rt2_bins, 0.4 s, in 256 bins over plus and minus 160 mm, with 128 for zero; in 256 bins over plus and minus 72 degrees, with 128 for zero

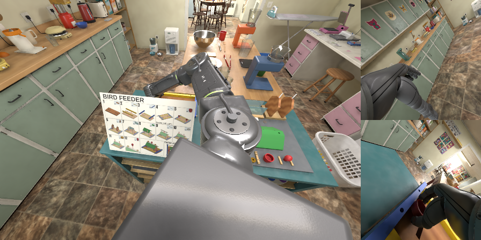R 528 -528 36, -5 -20 -98, 56 -82 14, 31, tips 12 17 104, 20 60 105, 5 60 105, -9 36 47, -18 35 43. L 532 172 236, 25 -7 -97, -93 25 -26, 81, tips 13 10 103, 18 -89 104, 3 -90 105, -11 -90 102, -24 -88 86. Base. Head -60 52. Camera 90 -65 603, 31 -53 -79, -87 -50 0

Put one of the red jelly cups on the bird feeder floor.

0 127 127 128 122 125 128 206 128 128 128 128 128 128 128 128 128 128 128 128 128 128 128 128 128 128 128 128 128 0 128 128 128 128 128 128 128 128 128 128 128 128 128 128 128 128 128 128 128 128
